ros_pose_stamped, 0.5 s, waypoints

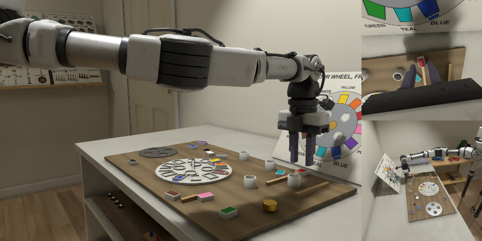R 884 -158 53, 0 0 -100, 17 -99 0, 30. Base. Camera 285 -664 273, 45 88 -15, 89 -46 -3
pose: {position: {x: 0.8840, y: -0.1580, z: 0.0535}, orientation: {x: 0.996, y: 0.086, z: 0.001, w: 0.001}}
gripper: {position: 0.0300}
base: {forward: 0.0000, left: 0.0000, turn_left: 0.000}

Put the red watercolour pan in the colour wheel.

pose: {position: {x: 0.8843, y: -0.1574, z: 0.0306}, orientation: {x: 0.996, y: 0.090, z: 0.000, w: 0.001}}
base: {forward: -0.0002, left: 0.0000, turn_left: 0.000}
